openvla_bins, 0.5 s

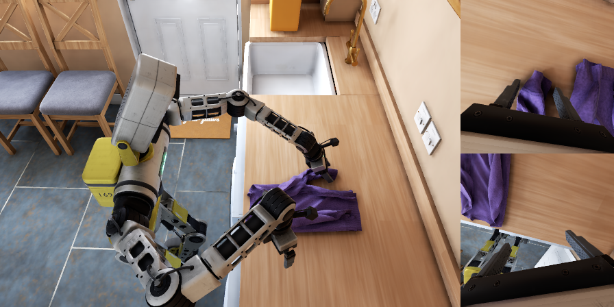R 123 241 893, 9 62 78, 42 69 -59, 110. L 385 72 1315, 57 54 61, -5 77 -64, 67. Base. Camera 1998, -4 -64 -77

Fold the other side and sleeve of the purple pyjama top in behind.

128 128 128 128 128 128 254 128 128 128 128 128 128 122 128 128 128
